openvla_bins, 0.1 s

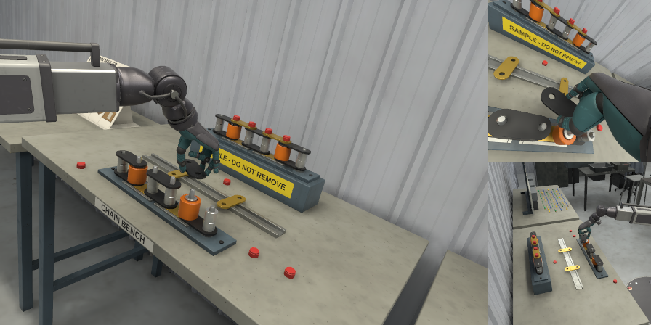R -124 11 846, -26 87 41, 82 -3 57, 15, tips 17 22 123, 22 76 124, 5 29 74, -13 71 120, -28 85 105. Base. Camera 1311, 21 -91 -35

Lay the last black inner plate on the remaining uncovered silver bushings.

136 134 114 131 114 123 1 128 128 128 128 128 128 128 128 128 128 128 128 128 128 128 128 128 128
